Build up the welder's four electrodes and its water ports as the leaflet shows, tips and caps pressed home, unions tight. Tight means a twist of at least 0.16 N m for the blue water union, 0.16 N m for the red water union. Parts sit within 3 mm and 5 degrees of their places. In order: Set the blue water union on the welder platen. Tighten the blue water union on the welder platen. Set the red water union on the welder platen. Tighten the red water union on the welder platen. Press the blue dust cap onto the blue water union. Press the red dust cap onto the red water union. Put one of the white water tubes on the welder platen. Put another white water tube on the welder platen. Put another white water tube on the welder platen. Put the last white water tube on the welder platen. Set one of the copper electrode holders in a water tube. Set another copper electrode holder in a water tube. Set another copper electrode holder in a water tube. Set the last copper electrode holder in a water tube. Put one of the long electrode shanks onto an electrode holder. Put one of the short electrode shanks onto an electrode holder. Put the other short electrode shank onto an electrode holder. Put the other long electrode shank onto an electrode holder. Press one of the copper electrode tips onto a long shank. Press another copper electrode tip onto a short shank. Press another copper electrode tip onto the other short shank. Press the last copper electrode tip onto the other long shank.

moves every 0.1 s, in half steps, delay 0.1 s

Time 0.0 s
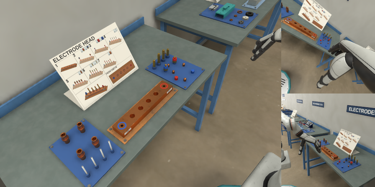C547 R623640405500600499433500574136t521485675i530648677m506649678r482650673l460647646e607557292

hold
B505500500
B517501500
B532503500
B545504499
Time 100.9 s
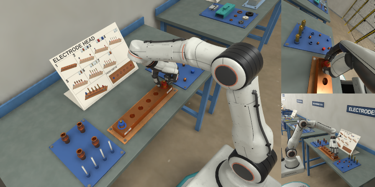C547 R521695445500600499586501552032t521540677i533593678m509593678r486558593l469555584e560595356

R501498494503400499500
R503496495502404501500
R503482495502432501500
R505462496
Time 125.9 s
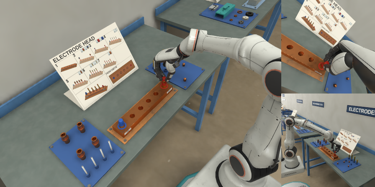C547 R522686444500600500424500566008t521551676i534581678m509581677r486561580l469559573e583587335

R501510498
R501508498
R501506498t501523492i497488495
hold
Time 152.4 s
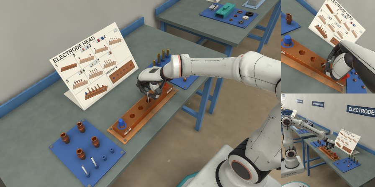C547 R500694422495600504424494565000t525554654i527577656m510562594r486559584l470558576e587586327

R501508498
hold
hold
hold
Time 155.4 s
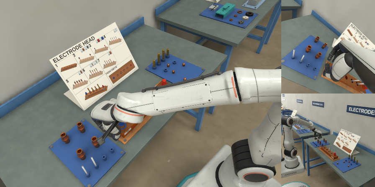C547 R458681360499600502426498567005t525548655i526586657m509561605r486557594l470555584e586586328

R443504418496498500500
R448508425
R466516448497498501500
R484520473
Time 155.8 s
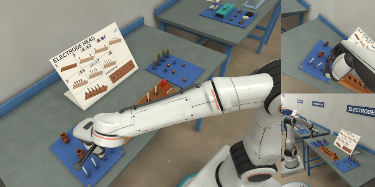C547 R446682343500600501425499566005t525548655i526586657m509561605r486557594l470555584e575587328

R495512490
hold
hold
hold
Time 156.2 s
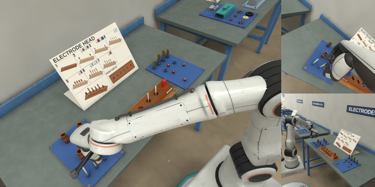C547 R445685341500600500425500566005t525548655i526586657m509561605r486557594l470555584e571587328

hold
hold
R503498502
hold
R503498502
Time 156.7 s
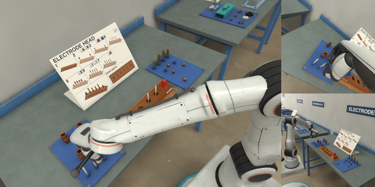C547 R445685341500600500425500566005t525548655i526586657m509561605r486557594l470555584e572587328

hold
hold
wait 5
R503516502
R502532504
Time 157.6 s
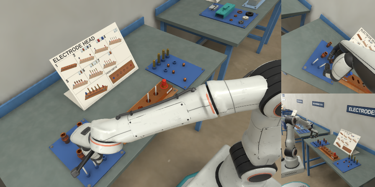C547 R445685341500600500425500566005t525548655i526586657m509561605r486557594l470555584e572587328

R502542504
R502538501500500500500
R503528499
R503516499
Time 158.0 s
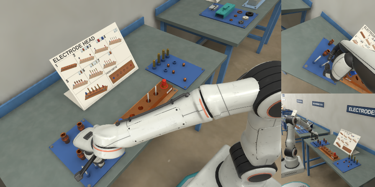C547 R445693341500600500425500566005t525548655i526586657m509561605r486557594l470555584e569588328

R502506501
R502500501
hold
hold
hold
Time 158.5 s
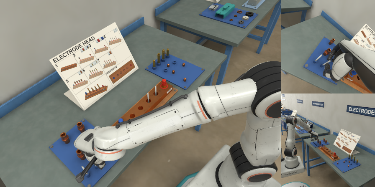C547 R445695341500600500425500566005t525548655i526586657m509561605r486557594l470555584e568588328

Rt500503500i500497500
Rt500505500i500495500
hold
Rt500504500i501495500
Rt500503500i501495500
Rt500503500i501495500
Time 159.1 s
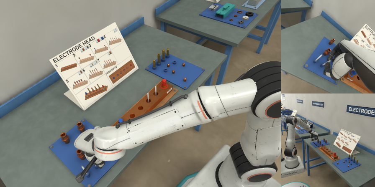C547 R445695341500600500425500566000t525553655i526581657m509561605r486557594l470555584e568588328

Rt500499500i500498500
Rt500501498i500498498m500500499r500500499l500500499
R503496499t500502498i500498498m500500496r500500496l501501497
R503482499t500504498i500497498m500499495l501501496
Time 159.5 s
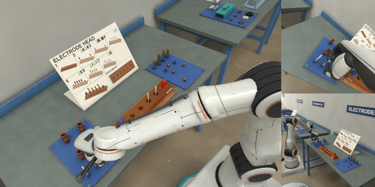C547 R445695341500600500425500566000t525553655i526578657m509561605r486557593l470555584e568588328

R502464501m500500495r500500496l501501496
R503450502m500500495r500500496l500501497
R507446507m500500496r500500496l500501497
R517436525m500500496r499501496l500501497
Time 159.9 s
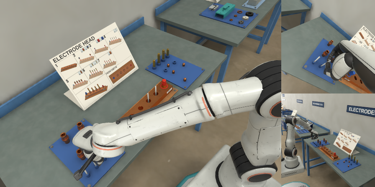C547 R445689341500600500425500566000t524554654i526577656m509561599r486557588l470557579e571588328

R533434546500500500500
R544442565502500501500m500501498r499502498
R554458576502500501500
R559470583
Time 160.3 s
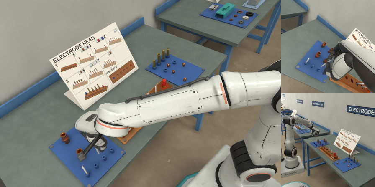C547 R451676350499600501425499566000t524554654i526577656m509562595r486558585l469558577e580586328

R558478585502500501500
R560484586
R560490586503500502500
R560494589
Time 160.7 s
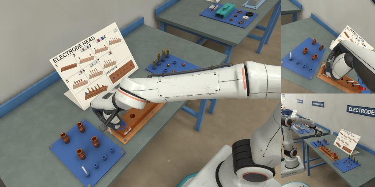C547 R463671368498600501424498565000t524554654i526577656m510562594r486559584l469558576e592586327

R561500587504502500500
R560506586504502500500
R558512585
R560518586
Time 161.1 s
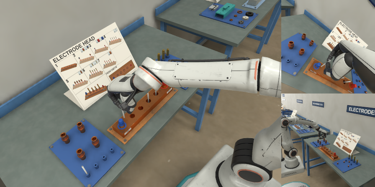C547 R475671387496600502424496565000t524554654i526577656m510562594r486559584l469558576e597587323

R559526583504500500500
R551540574
R544552562
R526550537503502499500
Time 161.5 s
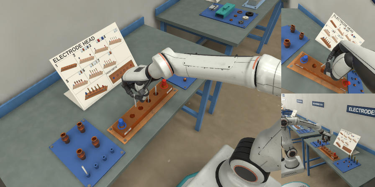C547 R487677405496600503424495565000t524554654i526577656m510562594r486559584l469558576e594587321

R512542515
R502522501
R501508498
R500500500502500501500
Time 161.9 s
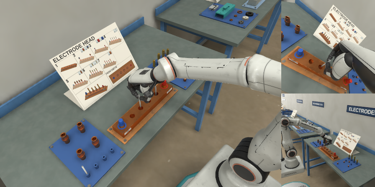C547 R491686410496600503425495565000t524554654i526577656m510562594r486559584l469558576e591587323

hold
hold
R503498499
hold
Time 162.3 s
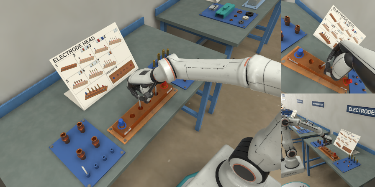C547 R490686410496600504425494565000t524554654i526577656m510562594r486559584l469558576e591587323

hold
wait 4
R501512498
R504526498
R504532498
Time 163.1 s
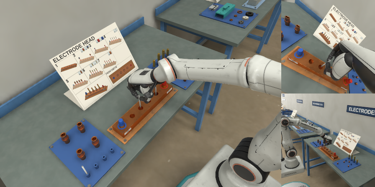C547 R491686410496600504425494565000t524554654i526577656m510562594r486559584l469558576e591587323

R501524498
R500516500
R502512501
R502508504
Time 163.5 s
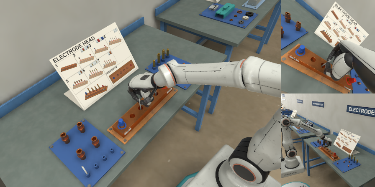C547 R491692410496600504425494565000t524554654i526577656m510562594r486559584l469558576e590586324

R500506504
R501508503
R502510501
R503508499
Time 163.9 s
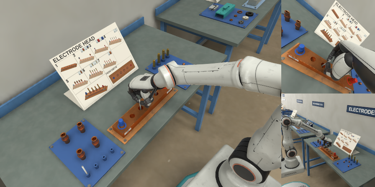C547 R491694410496600504424494565000t524554654i526577656m510562594r486559584l469558576e588586326

R501506498
R501504498
hold
hold
